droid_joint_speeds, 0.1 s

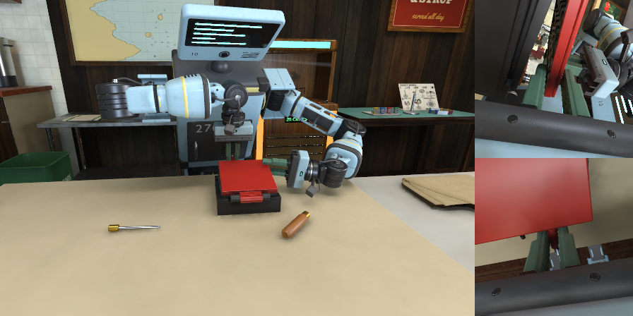R joints 125 17 -87 108 104 -91 97, 391 -9 99, -14 1 -99, -10 -100 0, 12. L joints 85 49 -75 98 -13 61 -1, 438 85 89, -28 -96 9, 22 3 97, 21. Torso joints 369. Base. Camera 1166 -177 373, -92 22 -32, 23 97 0

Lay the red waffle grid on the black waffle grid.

[0.00, 0.00, 0.00, 0.00, 0.00, 0.00, 0.00, 1.00, -0.01, 0.10, 0.05, -0.14, 0.03, 0.24, -0.01, 0.81, 0.000, 0.000, 0.000, 0.00]
